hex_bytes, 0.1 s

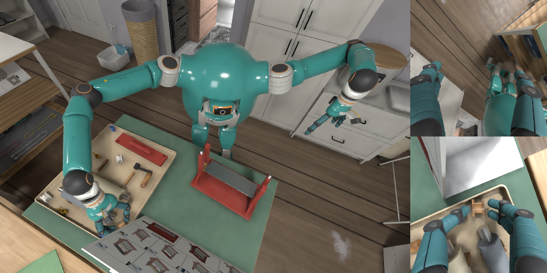R -263 742 149, 26 93 -26, -71 0 -70, 32, tips 0 -25 145, 12 24 146, -12 24 146. L 512 600 498, 0 100 0, -93 0 -37, 126, tips 0 75 145, 12 -74 147, -12 -74 147. Base. Camera 782, 4 81 58, 100 -5 0

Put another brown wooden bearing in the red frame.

7FA80281C800800800BCE800800800800800800800800800800800800800800800000800800800800800800800800800800800800
